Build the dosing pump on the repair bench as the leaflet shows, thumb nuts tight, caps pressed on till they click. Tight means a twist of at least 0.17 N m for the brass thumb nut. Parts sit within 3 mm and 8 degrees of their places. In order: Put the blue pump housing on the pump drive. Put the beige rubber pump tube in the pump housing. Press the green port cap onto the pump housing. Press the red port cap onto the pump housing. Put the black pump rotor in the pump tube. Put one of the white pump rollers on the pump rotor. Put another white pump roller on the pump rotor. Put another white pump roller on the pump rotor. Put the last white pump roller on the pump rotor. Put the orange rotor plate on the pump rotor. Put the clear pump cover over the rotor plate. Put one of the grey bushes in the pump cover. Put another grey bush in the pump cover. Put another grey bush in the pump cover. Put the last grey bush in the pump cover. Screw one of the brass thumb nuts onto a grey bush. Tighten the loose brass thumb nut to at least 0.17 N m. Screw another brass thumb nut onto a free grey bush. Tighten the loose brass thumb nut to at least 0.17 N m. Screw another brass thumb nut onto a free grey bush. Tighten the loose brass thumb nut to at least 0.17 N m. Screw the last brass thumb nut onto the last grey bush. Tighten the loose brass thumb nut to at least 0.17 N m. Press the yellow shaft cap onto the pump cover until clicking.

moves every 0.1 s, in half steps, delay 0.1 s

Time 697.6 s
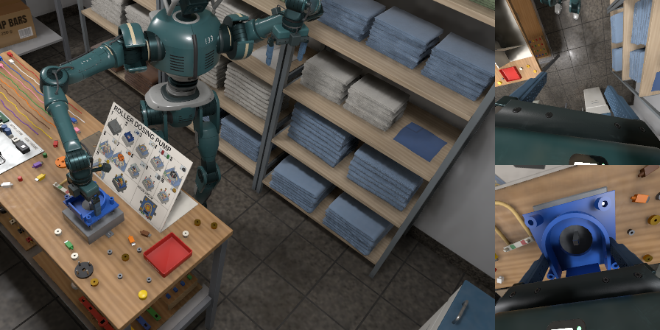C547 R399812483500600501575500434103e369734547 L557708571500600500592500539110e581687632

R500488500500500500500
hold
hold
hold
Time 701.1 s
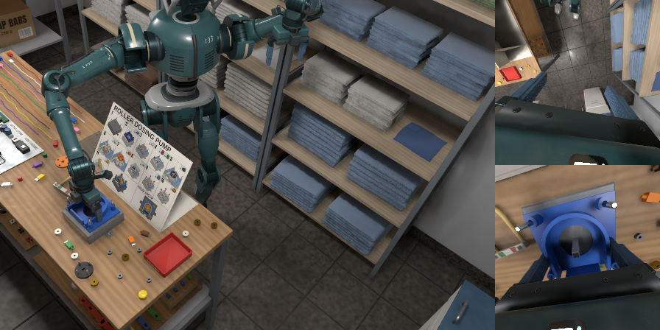C547 R399821483500600499575499434103e370737545 L557708570500600501592500539110e581687632

hold
R500498500500500500500
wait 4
R500500500500500500514
hold
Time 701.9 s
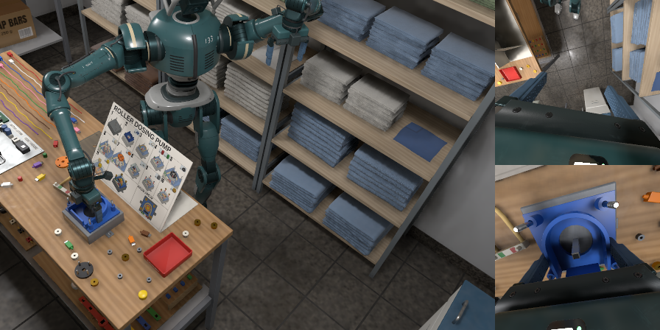C547 R399821483500600499575500434107e370737545 L557708570500600501592500539110e581687632

hold
hold
R500486502
R497456504
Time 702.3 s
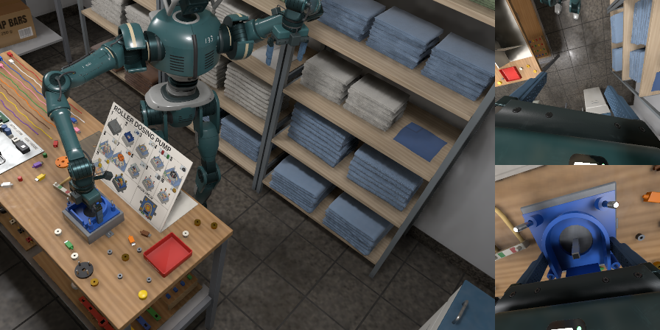C547 R399820483500600500575500434110e370737546 L557708570500600501592500539110e581687632

R484432514500498500500
R461424535500496500500
R438438554500492500500
R422468569500490500500
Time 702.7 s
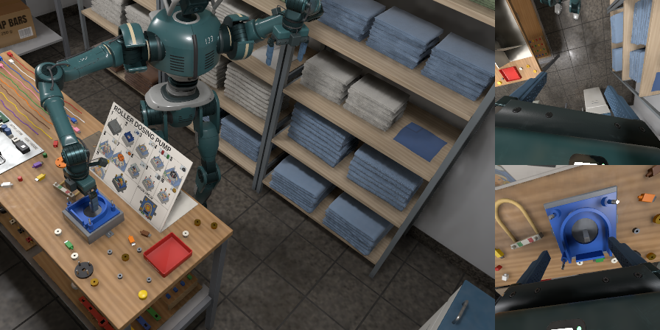C547 R392806490500600499577499436110e360733555 L557708570500600501592500539110e582687632

R415500576502490500500
R415526578502490500500
R420546572502490500500
R429566563500490500500
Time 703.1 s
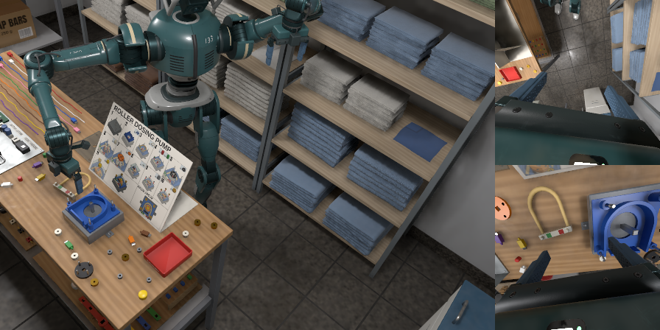C547 R375810506500600499582500442110e348736572 L557708571500600501592500539110e582687632

R445574547500492500500
R468570530502494500500
R484552512
R496526503
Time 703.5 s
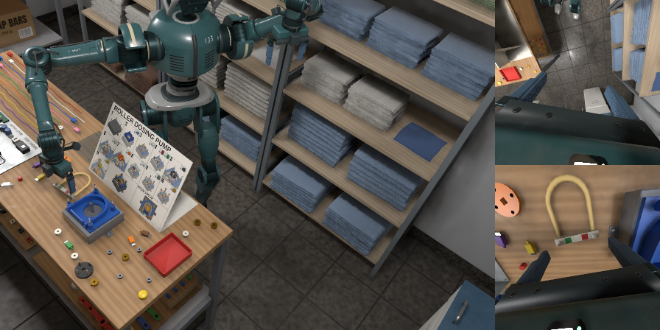C547 R367824513500600500584500446110e346737576 L557708570500600500592500539110e581687632

R500508502
hold
R500500500
R500506498
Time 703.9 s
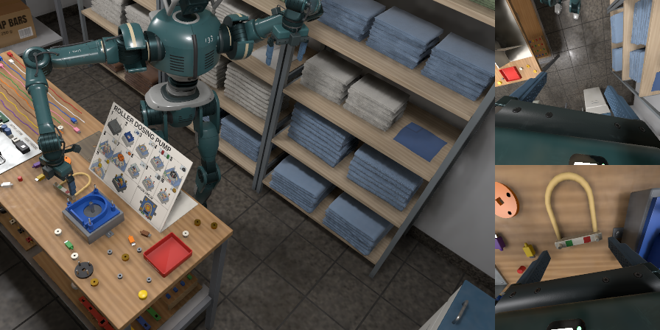C547 R367825513500600500584500446110e346737576 L557708571500600500592500539110e581687632

R502518498
R502532500
R502540500
R500538500
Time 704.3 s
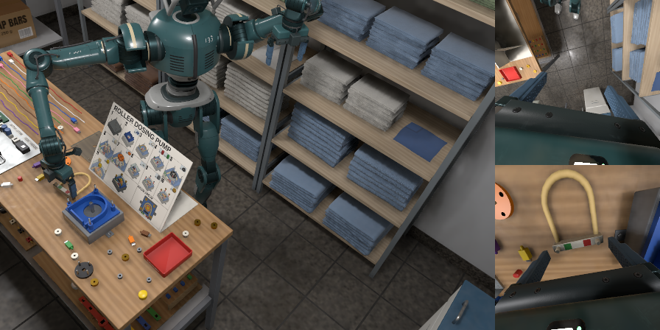C547 R367831513500600500584500446110e347737573 L557708570500600500592500539110e581687632

R500532500
R500520500
R500510500
hold
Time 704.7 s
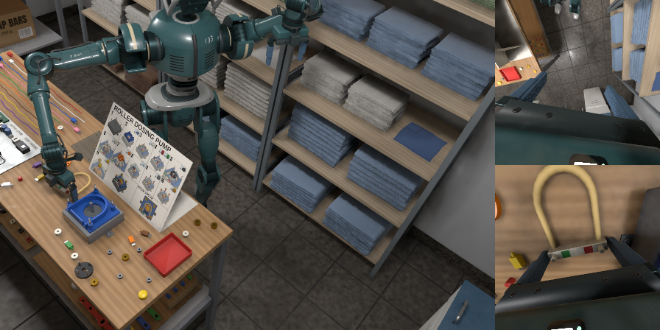C547 R367835513500600500584500446110e349738571 L557708570500600500592500539110e581687632

hold
R500500500500500500480
hold
hold
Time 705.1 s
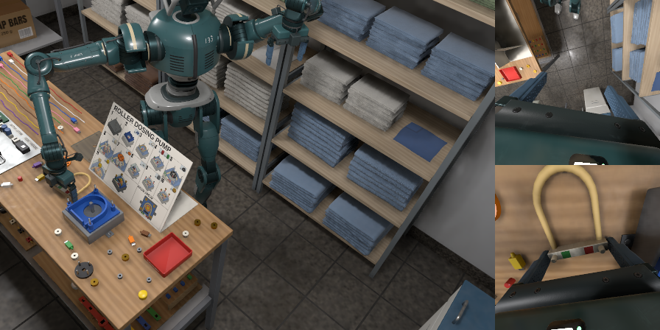C547 R367836513500600500584500446100e349738571 L557708570500600500592500539110e581687632

hold
hold
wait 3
R500466500
R502430498
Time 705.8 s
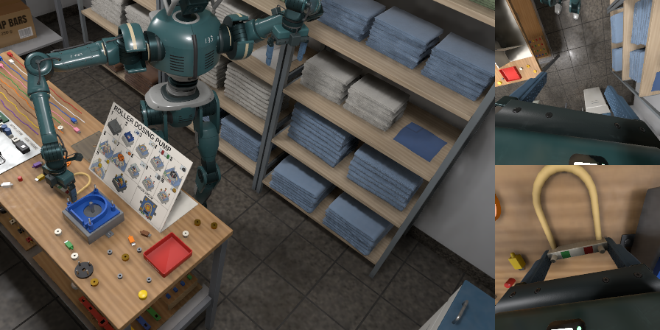C547 R367833513500600500584500446099e348737572 L557708570500600501592500539110e581687632

R508402489498504500500
R513392478500506500500
R522394458500508500500
R532406440502508500500
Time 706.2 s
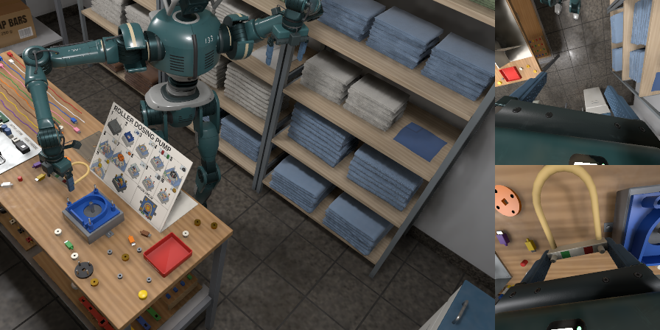C547 R370812508500600499582500443099e346736576 L557708571500600500592500539110e581687632

R543428421502510500500
R550448408500510500500e549482416 Le500500500
R555472400500508500500
R554492396498508502500
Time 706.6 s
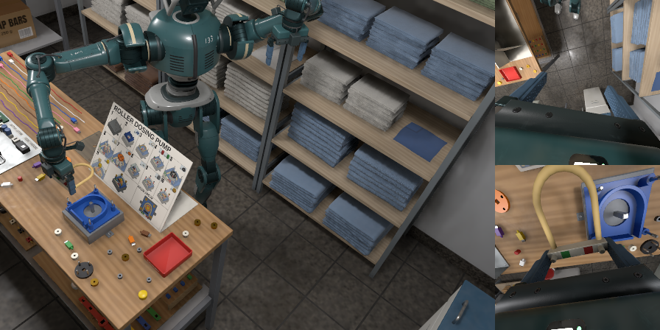C547 R379800490500600500578500437099e356733559 L557708570500600500592500539110e581687632

R553522402500508502500
R548542411498506500500
R532558442498504500500
R514560474
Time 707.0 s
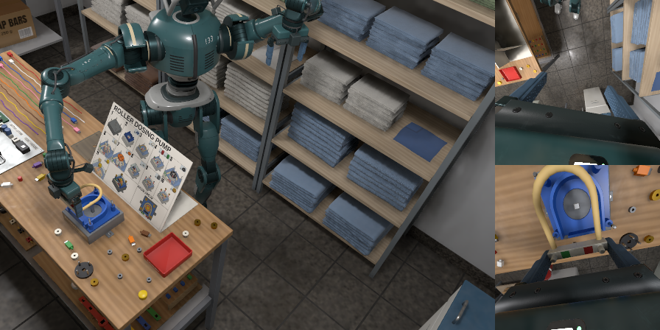C547 R389807472499600500575501434099e373735543 L557708570500600500592500539110e581687632

R503540494
hold
R500502500
hold
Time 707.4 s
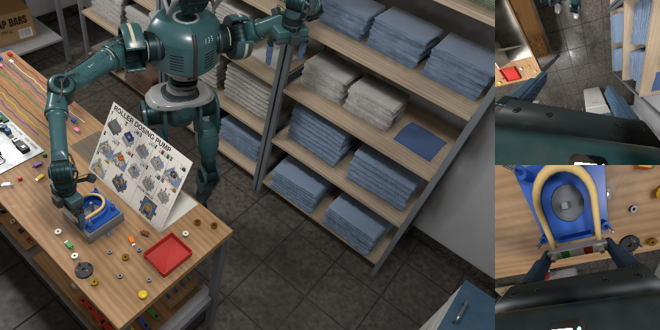C547 R389812471499600499575500434099e375738542 L557708570500600500592500539110e581687632

hold
R498504502502500498500
R496510501504498499500
R498512500
R500512500
